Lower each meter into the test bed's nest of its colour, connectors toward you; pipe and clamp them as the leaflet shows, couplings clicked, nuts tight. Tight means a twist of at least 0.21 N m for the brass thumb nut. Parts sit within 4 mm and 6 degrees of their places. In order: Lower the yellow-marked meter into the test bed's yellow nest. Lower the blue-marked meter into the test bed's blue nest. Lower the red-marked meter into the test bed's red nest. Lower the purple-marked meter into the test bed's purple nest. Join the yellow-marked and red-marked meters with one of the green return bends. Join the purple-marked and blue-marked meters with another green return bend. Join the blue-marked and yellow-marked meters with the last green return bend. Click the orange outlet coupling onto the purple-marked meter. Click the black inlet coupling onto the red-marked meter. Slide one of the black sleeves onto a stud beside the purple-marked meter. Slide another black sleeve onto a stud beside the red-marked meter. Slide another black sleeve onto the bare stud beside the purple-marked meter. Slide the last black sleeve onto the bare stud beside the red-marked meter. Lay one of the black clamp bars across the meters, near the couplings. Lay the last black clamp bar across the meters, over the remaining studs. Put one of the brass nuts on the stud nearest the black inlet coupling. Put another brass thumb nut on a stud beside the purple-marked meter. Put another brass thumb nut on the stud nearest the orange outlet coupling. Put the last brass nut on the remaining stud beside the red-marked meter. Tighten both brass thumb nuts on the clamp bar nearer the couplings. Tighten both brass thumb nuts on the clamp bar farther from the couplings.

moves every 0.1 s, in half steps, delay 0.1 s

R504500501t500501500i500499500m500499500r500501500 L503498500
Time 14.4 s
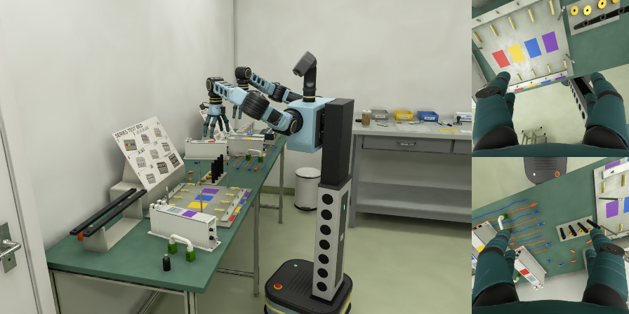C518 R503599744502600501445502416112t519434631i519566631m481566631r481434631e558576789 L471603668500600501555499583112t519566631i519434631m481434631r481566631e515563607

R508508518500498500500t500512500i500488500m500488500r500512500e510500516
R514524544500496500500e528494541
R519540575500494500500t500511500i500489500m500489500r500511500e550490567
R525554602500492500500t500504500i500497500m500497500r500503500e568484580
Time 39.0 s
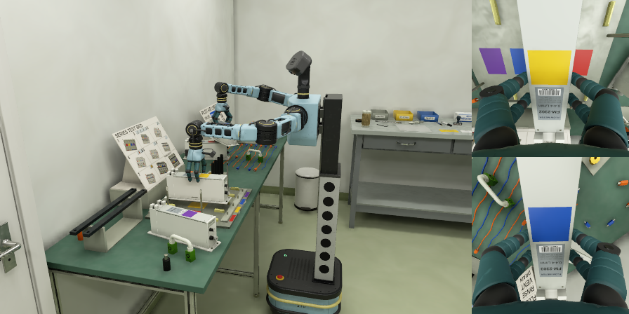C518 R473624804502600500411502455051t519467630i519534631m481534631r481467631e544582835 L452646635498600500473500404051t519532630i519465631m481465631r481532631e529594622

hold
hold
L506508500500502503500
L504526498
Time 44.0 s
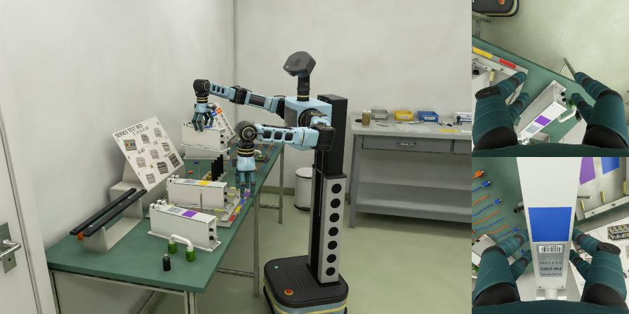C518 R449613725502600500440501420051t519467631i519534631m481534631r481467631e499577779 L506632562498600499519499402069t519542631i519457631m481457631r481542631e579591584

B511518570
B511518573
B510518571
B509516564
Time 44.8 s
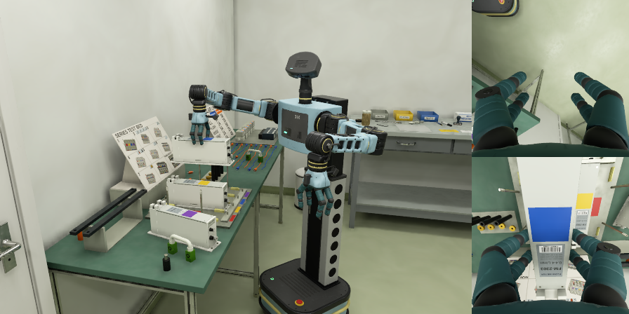C518 R453612657501600501472502404051t519467631i519534631m481534631r481467631e479577727 L562634525498600499552500415069t519542631i519457631m481457631r481542631e623591573

hold
hold
hold
hold
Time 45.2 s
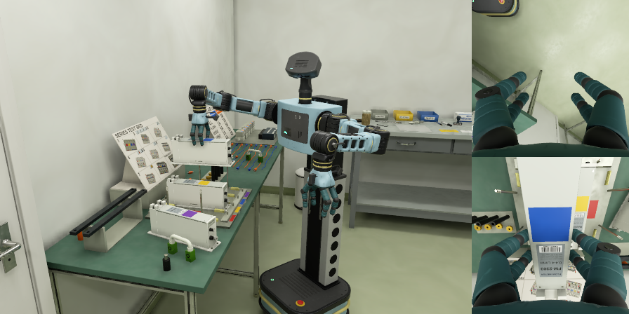C518 R452612657502600501473501404051t519467631i519534631m481534631r481467631e479577727 L563633526498600498552499415069t519542631i519457631m481457631r481542631e623591573

hold
hold
hold
hold
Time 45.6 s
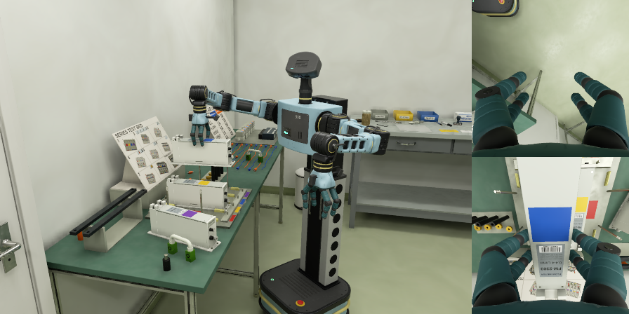C518 R453612656502600501473502404051t519467631i519534631m481534631r481467631e479577727 L563633525498600499552500415069t519542631i519457631m481457631r481542631e623591573

hold
hold
R504522501
R507554501500500503500
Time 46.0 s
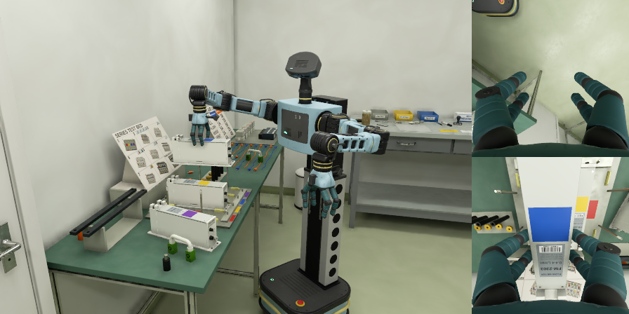C518 R452612657502600501473501404051t519467631i519534631m481534631r481467631e479578727 L563633525498600498552500415069t519542631i519457631m481457631r481542631e623591573

R507590501
R507610498500498506500
R508620499
R510624498e495552509
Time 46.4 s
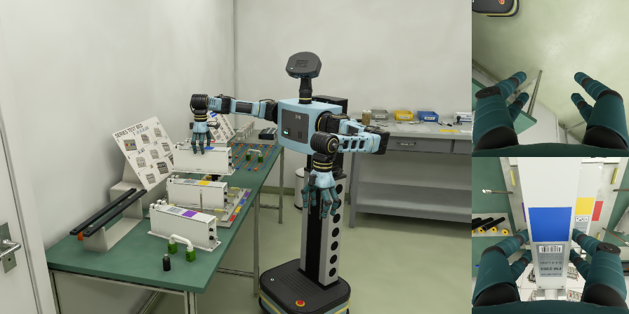C518 R453627656500600501473501404051t519467631i519534631m481534631r481467631e478585729 L563633525498600498552500415069t519542631i519457631m481457631r481542631e623591573

R511612499500500503500e496546499
R510592498500500503500e498538499
R507556501e500526497
R506526502e500514497
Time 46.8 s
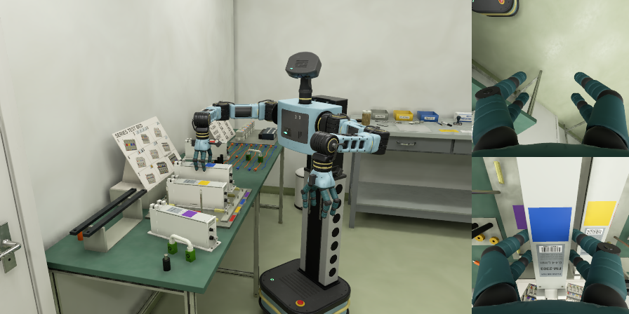C518 R454645655499600502473502404051t519467631i519534631m481534631r481467631e477592730 L563633525498600498552500415069t519542631i519457631m481457631r481542631e623591573

Re500504497
hold
hold
hold
hold
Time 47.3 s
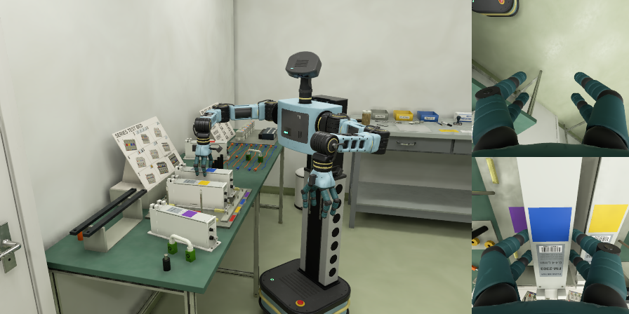C518 R454648655499600502473501404051t519467631i519534631m481534631r481467631e477593730 L563633525498600498552500415069t519542631i519457631m481457631r481542631e623591573

R502490504
R502488504
hold
hold
R502490504
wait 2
R500510503
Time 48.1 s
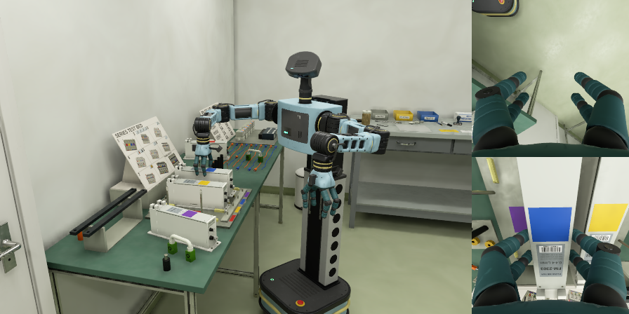C518 R454648655499600502473501404051t519467631i519534631m481534631r481467631e477593730 L563633525498600498552500415069t519542631i519457631m481457631r481542631e623591573

R500526503500498503500
R499540504
R497540503
R500526503499500502500
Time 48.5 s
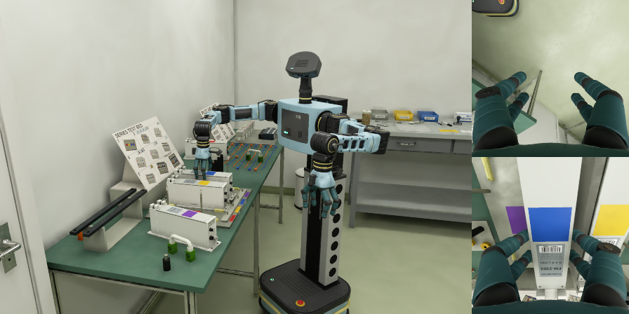C518 R453654655498600502474501403051t519467630i519534631m481534631r481467631e477596729 L563633525498600498552500415069t519542631i519457631m481457631r481542631e623591573

Rt500529492
hold
hold
hold
R500502506t500515497i500473492m500473492r500526492
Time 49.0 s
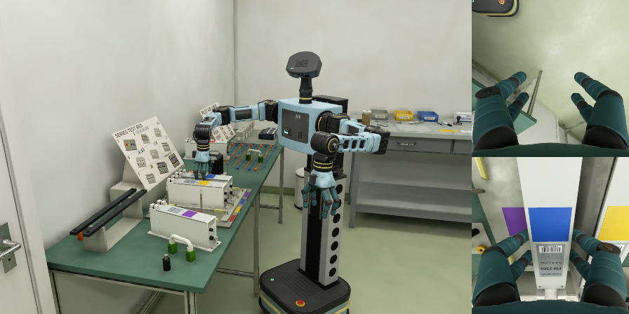C518 R454656655498600502474501404051t519467631i519534631m481534631r481467631e477596729 L563633525498600498552500415069t519542631i519457631m481457631r481542631e623591573

R500496506t500501500i500501500m500501500r500501500
R502466507t500498500i500502500m500502500r500498500e498480499
R501436514t500496500i500504500m500504500r500496500
R509420545500498500500t500492500i500506500m500506500r500491500
R518426582t500492500i500507500m500506500
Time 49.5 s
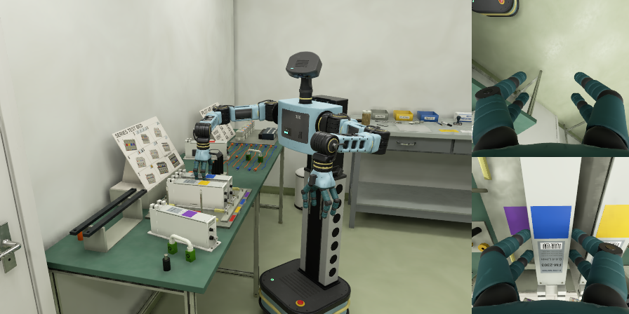C518 R453651656497600501474501404058t519464631i519538631m481538631r481464631e477593732 L563633525498600498552500415069t519542631i519457631m481457631r481542631e623591573

R525450617500496497500t500495500i500505500r500494500
R528472638500496497500i500502500m500502500r500498500
R527490648500494497500
R526498653501494498500
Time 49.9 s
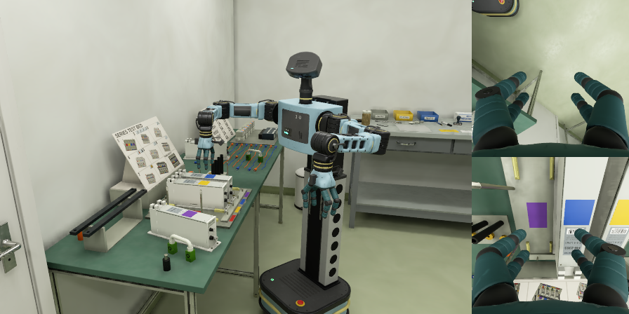C518 R457643672497600500476500403069t519458631i519543631m481543631r481458631e477591751 L563633525498600499552500415069t519542631i519457631m481457631r481542631e623591573

R523500653503494497500e542500637
R519502655503494497500e555498635
R515500656
R512502657503496497500
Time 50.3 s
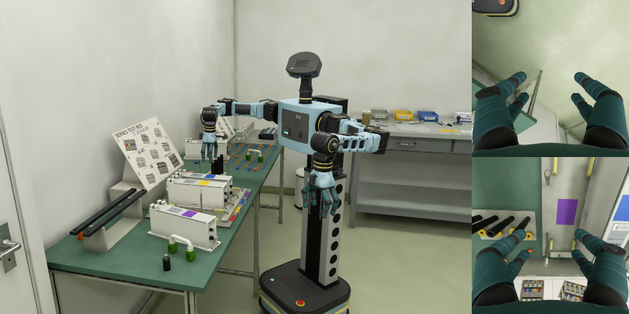C518 R460643695497600500479500402069t519458631i519543631m481543631r481458631e485591773 L563633525498600499552500415069t519542631i519457631m481457631r481542631e623591573

R508500658503494497500
R505502658
R502502659503494497500
R500502659
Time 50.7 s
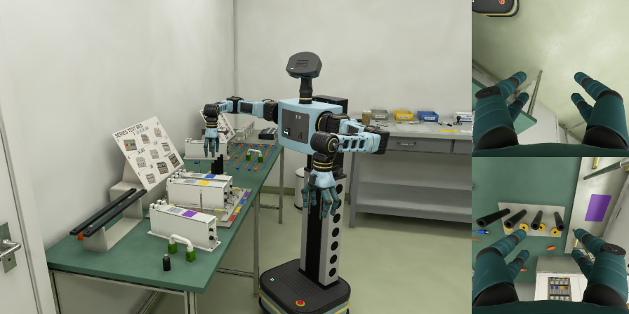C518 R460643719498600500481500402069t519458631i519543631m481543631r481458631e499592791 L563633525498600499552500415069t519542631i519457631m481457631r481542631e623591573

R497502656501494498500
R494502656501494498500
R491500654e594504550
R488500654501496498500e585506540
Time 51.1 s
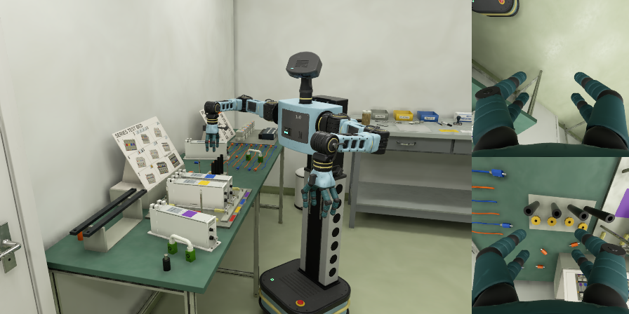C518 R460643740499600500484500401069t519458631i519543631m481543631r481458631e512592800 L563633525498600498552500415069t519542631i519457631m481457631r481542631e623591573

R486500653501496498500e576506529
R484502653501494498500e567504521
R482502654e555504513
R478502656503494500500e539502510
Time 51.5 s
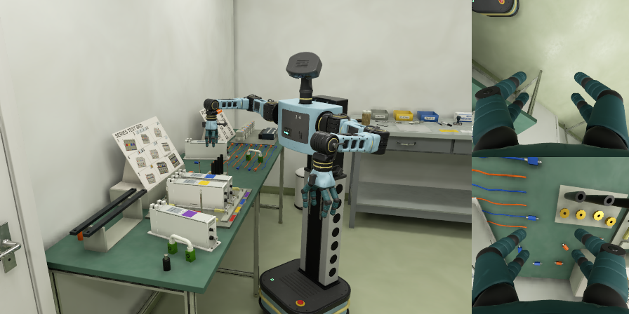C518 R457643763500600500487500401069t519458631i519543631m481543631r481458631e525593806 L563633525498600498552500415069t519542631i519457631m481457631r481542631e622591573

R475500656e524502505
R471500655503496500500
R469498654503496500500
R468498652503494500500
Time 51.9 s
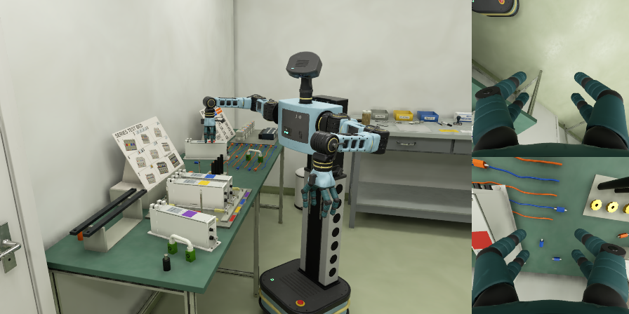C518 R453643786500600500489500401069t519458631i519543631m481543631r481458631e530594807 L563633525498600498552500415069t519542631i519457631m481457631r481542631e622591573

R466500651
R465500647503496500500
R465500634503496500500
R471500613
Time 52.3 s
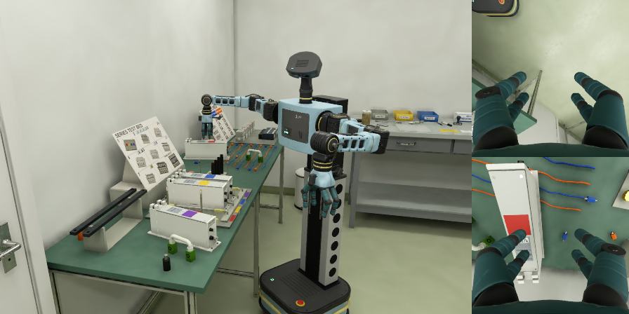C518 R448643809501600499492499400069t519458631i519543631m481543631r481458631e527593806 L563633525498600498552500415069t519542631i519457631m481457631r481542631e622591573

R481500576
R492500543
hold
hold
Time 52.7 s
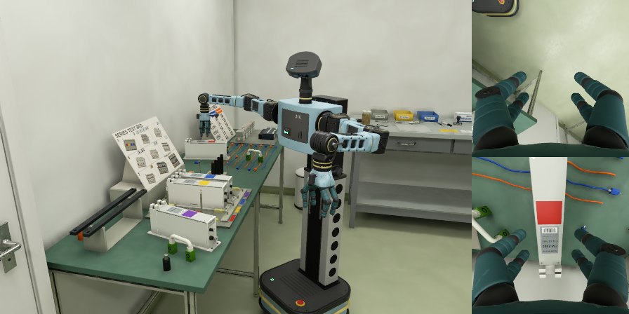C518 R444643823501600499493500400069t519458631i519543631m481543631r481458631e520592804 L563633526498600498552499415069t519542631i519457631m481457631r481542631e622591573

hold
hold
hold
hold
R503500500
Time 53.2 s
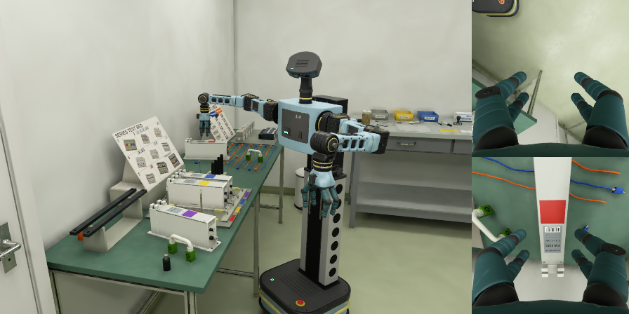C518 R443643824501600501493501400069t519458631i519543631m481543631r481458631e520592804 L563633526498600498552499415069t519542631i519457631m481457631r481542631e622591573

R501500498
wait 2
R504520495t500493500i500506500m500507500r500493500
R507542492
R509562492m500506500r500494500e510512504 Le498500499
R508570494
